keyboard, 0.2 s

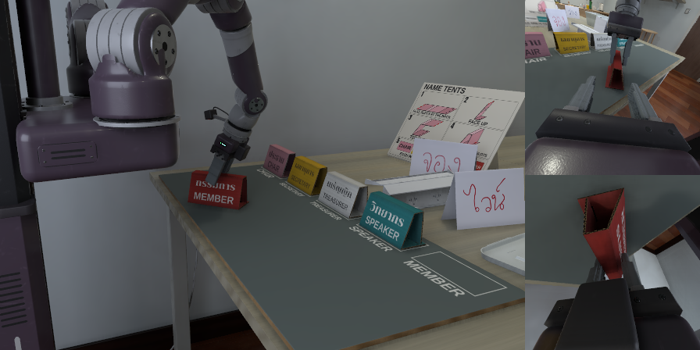R -117 324 1143, -41 90 16, -38 -1 -92, 33. L -267 299 1225, 91 19 -38, -38 0 -92, 60. Base. Camera 400, 0 27 96, 100 0 0

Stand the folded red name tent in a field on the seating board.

R> d1 r13 s1 x2
